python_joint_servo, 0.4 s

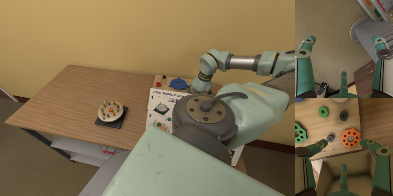R joints 81 130 -103 119 -118 83 -11, 81 -594 108, 0 0 -100, -91 41 0, 91, tips 0 -53 147, 46 27 146, -46 26 146. L joints 112 60 -75 122 -120 147 -80, 345 292 384, 0 0 -100, 0 -100 0, 142, tips 0 82 147, 71 -41 147, -71 -41 147. Torso joints 442. Base. Head -58 48. Camera 63 -68 626, 35 -57 -74, -85 -53 0
right.servo_j([1.421, 2.268, -1.798, 2.074, -2.068, 1.448, -0.187])
right.gripper.move(0.091)
right.move_thumb(0.000, -0.053, 0.147)
right.move_index(0.046, 0.027, 0.146)
right.move_middle(-0.046, 0.026, 0.146)
left.servo_j([1.957, 1.047, -1.303, 2.123, -2.089, 2.561, -1.396])
left.gripper.move(0.142)
left.move_thumb(0.000, 0.082, 0.147)
left.move_index(0.071, -0.041, 0.147)
left.move_middle(-0.071, -0.041, 0.147)
torso.move(0.442)
base.move(0.000, 0.000, 0.000)
head.move(-1.015, 0.837)

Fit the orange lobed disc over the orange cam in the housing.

right.servo_j([1.481, 2.282, -1.971, 1.997, -2.088, 1.320, -0.200])
right.move_index(0.047, 0.027, 0.146)
left.servo_j([1.951, 1.048, -1.302, 2.125, -2.090, 2.556, -1.393])
torso.move(0.443)
head.move(-1.013, 0.837)
